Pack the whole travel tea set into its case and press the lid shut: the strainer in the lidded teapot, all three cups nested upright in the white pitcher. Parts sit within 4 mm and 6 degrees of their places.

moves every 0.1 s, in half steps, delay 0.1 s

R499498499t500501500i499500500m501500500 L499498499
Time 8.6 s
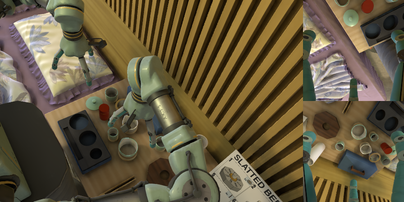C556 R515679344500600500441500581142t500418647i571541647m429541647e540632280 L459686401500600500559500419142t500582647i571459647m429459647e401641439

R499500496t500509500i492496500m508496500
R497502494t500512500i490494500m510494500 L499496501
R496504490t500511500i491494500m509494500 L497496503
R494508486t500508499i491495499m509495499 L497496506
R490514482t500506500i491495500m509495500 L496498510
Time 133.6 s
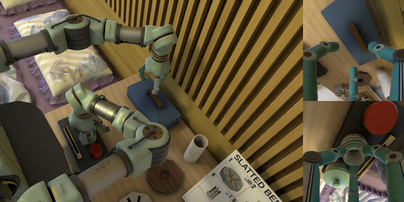C556 R469733360499600499416499446036t500474646i524515646m480512646e522658317 L530705406499600500582501557063t500540646i534481647m466481646e459649405

Rt500499500i501500500m499500500
Rt500498500i502501500m498501500
Rt500497500i502502500m497502500
Rt500496500i503502500m496502500
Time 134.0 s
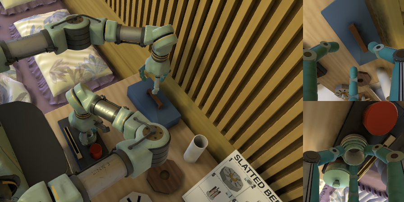C556 R469733360499600499416499446040t500472646i527516646m479513646e523658317 L530705406499600500582501557063t500540646i534481647m466481646e459649405

Rt500492500i506503500m490505500
Rt500494500i504502500
hold
hold
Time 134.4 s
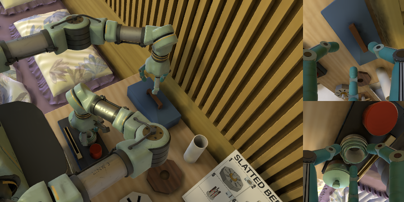C556 R469733360499600499416499446055t500464646i531518646m470517646e523659317 L530705406499600500582501557063t500540646i534481647m466481646e459649405

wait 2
R499494499 Lt500492500i496503500m504502500
R497490497 Lt500490500
R497482497 Lt500495500i496502500m504502500
R499474499 Lt500497500i495502500m504502500
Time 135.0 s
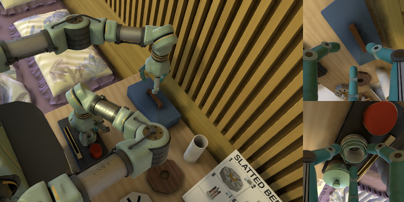C556 R469732360499600499416499446057t500464646i531519646m468518646e523658317 L530705406499600500582501557053t500532646i531483647m469482646e459649405

R499464499 Li496502500m504502500
R501454499 Lt500498500m504502500
R506446497 Lt500494499i493504498m506504499
R516444493500498500500 Lt500499500i499501500m501501500
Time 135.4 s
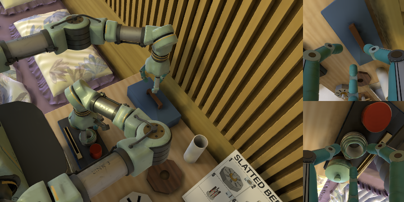C556 R469727360500600500416499446057t500464646i531519646m468518646e523653317 L530705406499600500582501557045t500530646i526485647m473484646e459649405

R533454488 Lt500501500
R548466484500496500500
R562482481
R568490478 Li501499500
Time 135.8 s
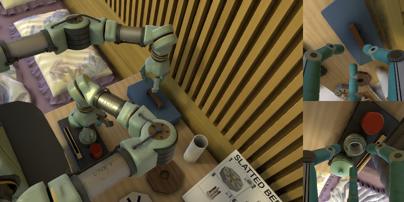C556 R474720359500600500416499445057t500464646i531519646m468518646e526649314 L530705406499600500582501557043t500530646i525486646m474485646e459649405

R571496478500498500500
R570498477500496500500
R570498477 L497498497
R568498475 L497502497
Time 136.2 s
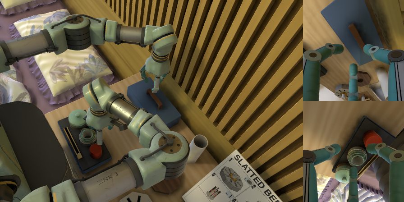C556 R487719355499600500418499443057t500464646i531519646m468518646e533647302 L530705406499600500582501557044t500530646i526485646m474485646e459649405

R570500477501498499500 L499508496
R568502478501496499500 L500516494
R570504477 L504522493
R570504477 L506526492501498499500
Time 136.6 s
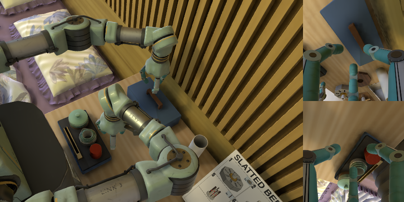C556 R498720351499600500419500442057t500464646i531519646m468518646e537645293 L530707405499600500582501557044t500530646i526485646m474485646e460651404

R570506474499498499500 L507530493
R570506474 L506532494
R567510474500496500500 L504532496
R565512472 L503532494
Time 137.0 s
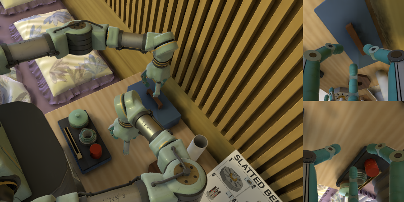C556 R510721348500600500419500441057t500464646i531519646m468518646e540645285 L532712405500600500581500558044t500530646i526485646m474485646e461654402

R564512471 L501534496
R564512471500498500500 L499534496
R561510471 L499532499
R558512474 L499532499
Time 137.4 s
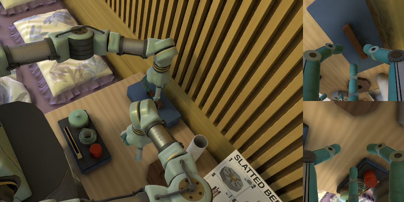C556 R521724343499600500420499440057t500464646i531519646m468518646e542646277 L533718404500600500581500558044t500530646i526485646m474485646e462657400

R554510475499498499500 L496534499
R548510481 L496534499e509526480
R541508482 L496530499e509526480
R531508486 L496526499
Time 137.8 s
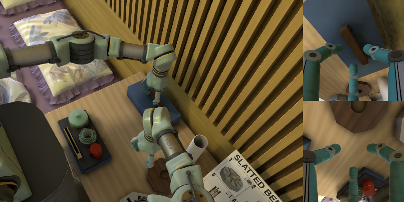C556 R530726339499600499421499439057t500464646i531519646m468518646e542646273 L533724404500600500581500558044t500530646i526485646m474485646e463661399

R523506489 L494518497
R513502493501498499500 L496512499
Re500496503
hold
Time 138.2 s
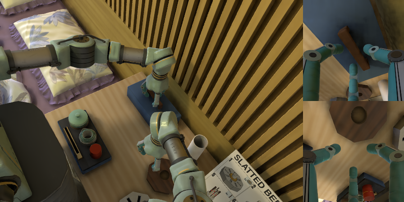C556 R534727338500600500421499439057t500464646i531519646m468518646e543646271 L533727404500600500581500558044t500530646i526485646m474485646e463663398

R499496499500500500500
hold
hold
hold
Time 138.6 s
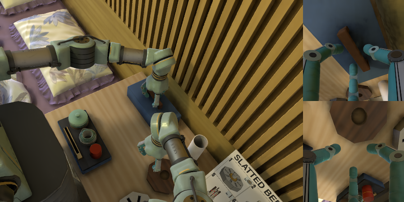C556 R534727337500600500421499438057t500464646i531519646m468518646e543646271 L533727404500600500581500558044t500530646i526485646m474485646e463663398

hold
L493496499
R497498503
hold
L494496500
hold
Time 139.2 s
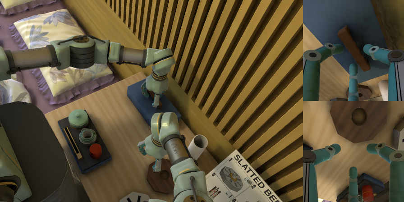C556 R534727338500600500421499438057t500464646i531519646m468518646e543646271 L533727404500600500581500558044t500530646i526485646m474485646e462663398

hold
Lt500496500i496502500m503502500
L496498501
Lt500496500i496502500m504502500
Lt500496500i496503500m504502500
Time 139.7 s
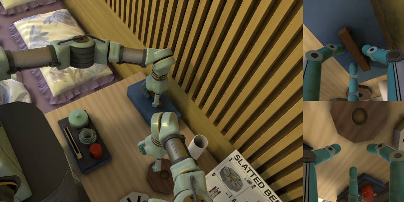C556 R534727338500600500421499438057t500464646i531519646m468518646e542646271 L533727404500600500581500558037t500526646i523487646m477487646e463663398

L496498499t500496500i496503500
Lt500496500i496503500m504502500
Lt500496500i496502500
Lt500501500i496502500m504502500
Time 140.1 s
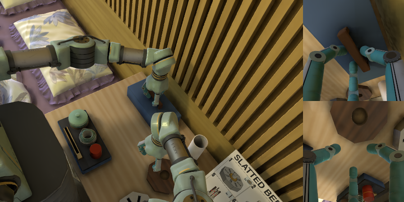C556 R534727338500600500421499438057t500464646i531519646m468518646e542646271 L533728404500600500581500558029t500523646i519489647m480489646e463663398

Li496502500m503502500
Li500500499m504502500
Li501500500m504502500
Lm504502500
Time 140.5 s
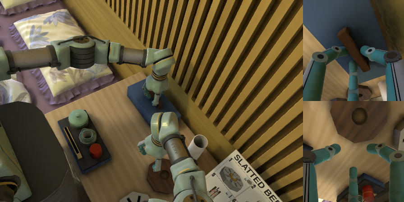C556 R534727338500600500421499438057t500464646i531519646m468518646e542646271 L533728404500600500581500558025t500524646i516490646m484490646e463663398

Lm504503500
Lm504503500
Lt500496499i494504497m506504497
Lt500485494i481511489m517511488
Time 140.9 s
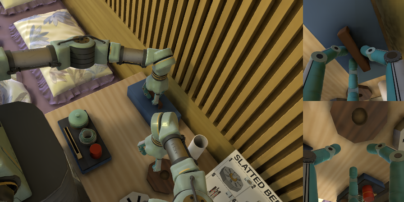C556 R534727338500600500421499438057t500464646i531519646m468518646e543646271 L533728404500600500581500558024t500524646i517490647m487492647e463663398

Lt500476488i471517480m527517478
Lt500473485i474516480m526518477
Lt500472484i481515484m521517481
Li482515485m520517482
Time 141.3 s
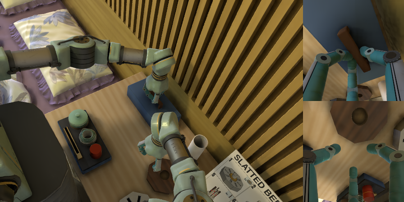C556 R534727338500600500421499438057t500464646i531519646m468518646e542646271 L533728404500600501581500558010t500522646i506494642m495494643e463663398

Lm520518482
L496494499i482516485m519519482
L496490499
L496486499
L493482499i483517485m518520482
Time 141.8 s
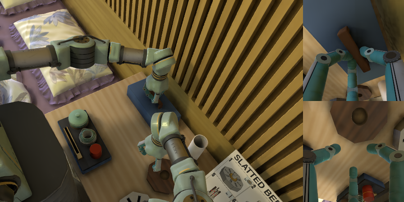C556 R534727338500600500421499438057t500464646i531519646m468518646e543646271 L534727404500600500581500558010t500521645i506494642m495494643e463663398

L494480500
L494482500
L496484499i484517486m517520483
L496488499
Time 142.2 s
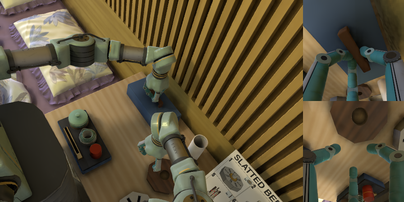C556 R534727338500600500421499438057t500464646i531519646m468518646e543646271 L533725404500600500581500558009t500522646i507494642m495494643e462662399

L494490500
hold
L494494500i485517486m516520484
hold
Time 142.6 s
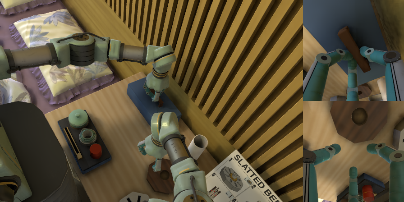C556 R534727338500600500421499438057t500464646i531519646m468518646e543646271 L533724404500600500581500558009t500522646i507494642m495494643e462661399

hold
L494494497i486517487m515521484
L494492497
L492486497
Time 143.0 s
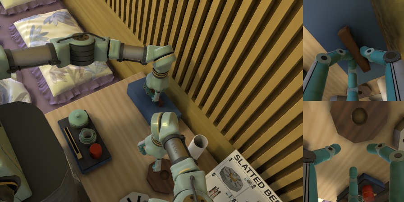C556 R534727338500600500421499438057t500464646i531519646m468518646e543646271 L533724404500600500581500558009t500522646i507495642m495494643e462661399

L492482497t500471483i487517488m514521485
L489476494
L487472493
L483468491i488518488m513521485
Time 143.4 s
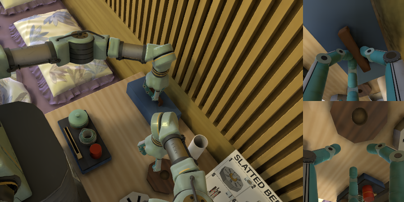C556 R534727338500600500421499438057t500464646i531519646m468518646e543646271 L532721403500600501581500558010t500522646i507495642m495495643e461660401

L480466488
L473466484
L466466480t500471482i489518489m512522486
L458466477
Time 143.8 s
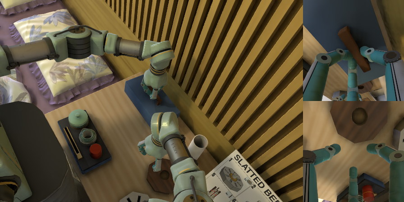C556 R534727338500600500421499438057t500464646i531519646m468518646e543646271 L530717402500600501581500558010t500522646i507495642m495495643e459659404

L451466473
L449468471501500499500
L448468470i490517490m511522487
L449470468
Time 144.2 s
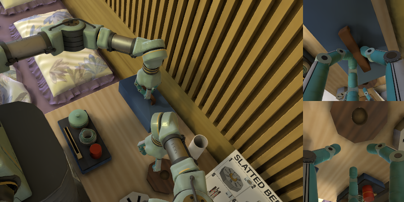C556 R534727338500600500421499438057t500464646i531519646m468518646e543646271 L522711397501600501581498558010t500522646i507495643m495495643e452657412

L449470468e479502521
L451470470500502500500t500470481i491518489
L451468470
L451468470
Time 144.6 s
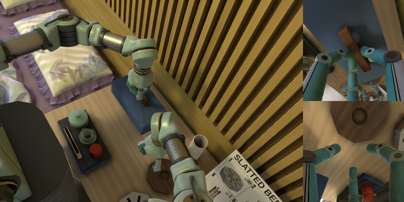C556 R534727338500600500421499438057t500464646i531519646m468518646e543646271 L514707392501600502582498558010t500523646i507496643m495495644e448657416

L449470468
L449472468i492518490m510521487
L449472468500500500500
L451472470
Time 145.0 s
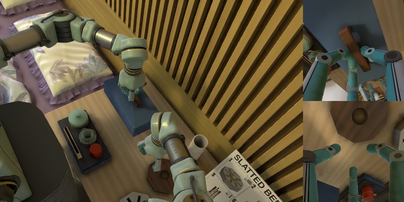C556 R534727338500600500421499438057t500464646i531519646m468518646e543646271 L506703387501600502582498557010t500523646i508496643m495496643e445656419

L451474470501502499500
L451478470
L451480470t500469481i493519490m509520488e484488513
L448482467e486488511
